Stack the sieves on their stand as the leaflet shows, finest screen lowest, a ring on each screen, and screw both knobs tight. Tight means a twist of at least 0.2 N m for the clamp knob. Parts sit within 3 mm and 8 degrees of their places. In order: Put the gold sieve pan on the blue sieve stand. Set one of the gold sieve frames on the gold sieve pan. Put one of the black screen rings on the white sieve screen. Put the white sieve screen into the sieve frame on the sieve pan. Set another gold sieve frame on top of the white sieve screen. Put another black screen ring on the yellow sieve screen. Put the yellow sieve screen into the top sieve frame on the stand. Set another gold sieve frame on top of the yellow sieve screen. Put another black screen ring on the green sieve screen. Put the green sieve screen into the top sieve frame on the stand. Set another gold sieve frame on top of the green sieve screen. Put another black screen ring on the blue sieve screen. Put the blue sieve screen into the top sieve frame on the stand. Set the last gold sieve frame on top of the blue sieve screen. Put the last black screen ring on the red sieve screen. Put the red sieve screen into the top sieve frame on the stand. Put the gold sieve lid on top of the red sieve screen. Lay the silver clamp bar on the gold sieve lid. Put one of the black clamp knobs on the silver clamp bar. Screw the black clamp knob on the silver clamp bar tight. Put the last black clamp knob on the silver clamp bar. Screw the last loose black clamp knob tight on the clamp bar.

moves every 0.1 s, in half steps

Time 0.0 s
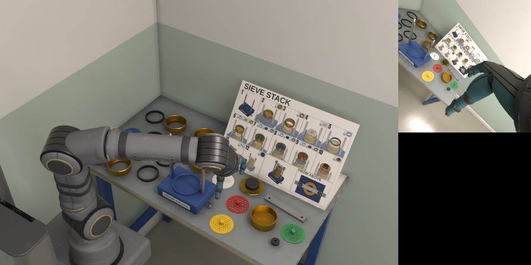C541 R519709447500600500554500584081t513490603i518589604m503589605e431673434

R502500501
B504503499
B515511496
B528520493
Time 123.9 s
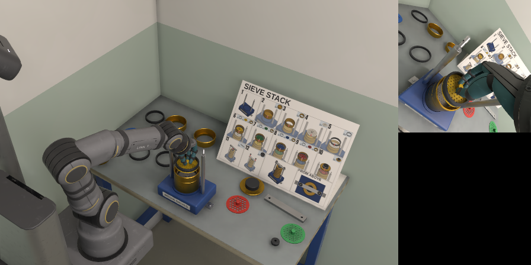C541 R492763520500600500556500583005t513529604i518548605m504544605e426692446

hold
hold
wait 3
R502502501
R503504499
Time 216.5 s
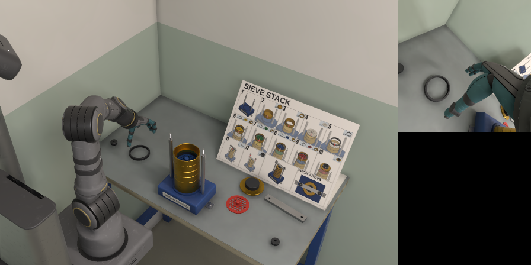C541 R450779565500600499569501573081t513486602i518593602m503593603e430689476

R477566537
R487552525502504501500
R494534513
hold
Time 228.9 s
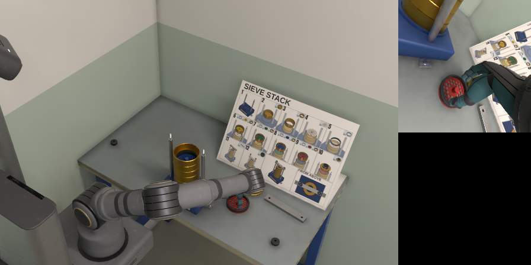C541 R534793509500600501490499600051t513505605i518568606m504570606e480719441

Rt500511500i500495500m500495500
Rm500496500
Rt500502499i500494499m500497499
Rt500500499i500499500m500499500
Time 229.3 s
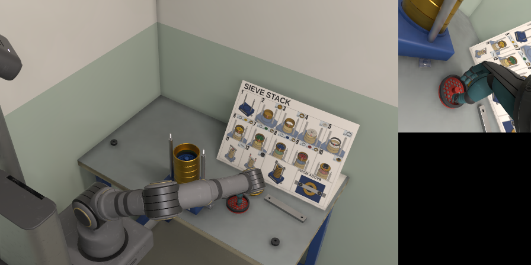C541 R534793509500600501490499600035t513514605i518561605m504562605e480719441

Rt500501500
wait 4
R502510501
R502520501
R502526501
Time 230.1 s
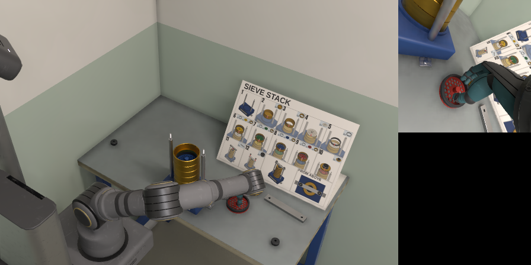C541 R534794509500600501490499600035t513516605i518563606m504563606e480719441

R500526500
R500518500
hold
hold
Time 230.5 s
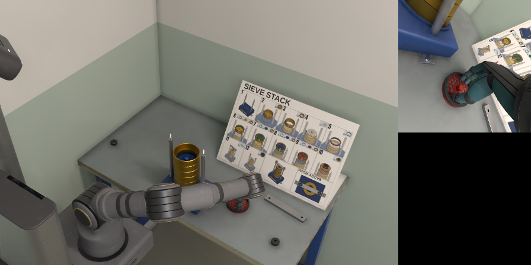C541 R534797509500600501490499600035t513516605i518563606m504563606e481721440

Rt500503500i500496500m500497500
Rt500505500i500494500m500494500
Rt500505500i500494500
Rt500505500i500494500m500494500
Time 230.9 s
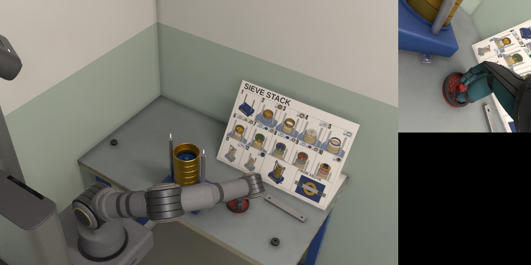C541 R534797509500600501490499600025t513520605i518557606m504558606e481721440

Rt500505500i500494500m500494500
Rt500505500i500494500m500494500
Rt500505500i500494500m500494500
Rt500505500i500494500m500494500
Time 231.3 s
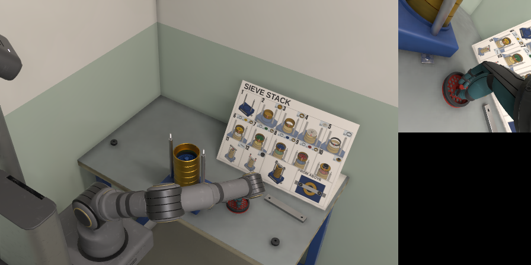C541 R534797509500600501490499600012t513526605i518550606m504551606e481721440

Rt500505500i500493500m500494500
Rt499506500i500493500m500494500
Rt500501499i500498499m500494499
Rt500506498i500495498m500498499
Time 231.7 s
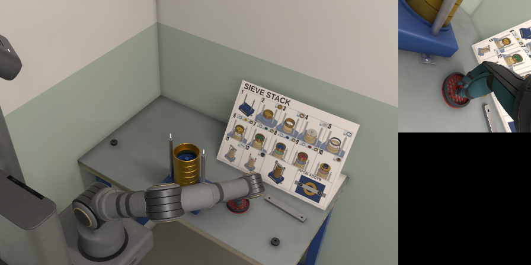C541 R534797509500600501490499600007t513526605i518546606m504545606e481721440

Rt501511496i499493497m500498498
Rt501513496i500495497
hold
Ri500496498
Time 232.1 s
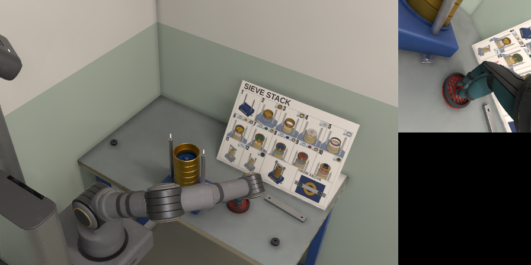C541 R534797509500600501490499600005t512527605i518544606m503546605e481721440

Ri499496498
Rt502513496i499496497m500497498
R499498502t503513496i499495497
R500496500
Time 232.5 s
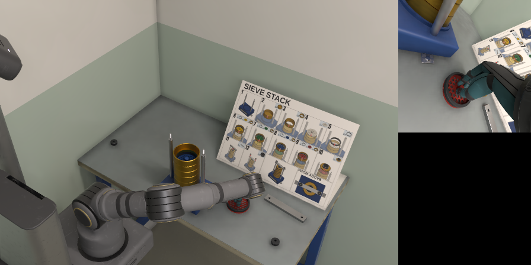C541 R534797509500600501490499600005t513528604i518546606m503546605e481721440

R500492500i499493497
R500486500
R502476501
R501464503
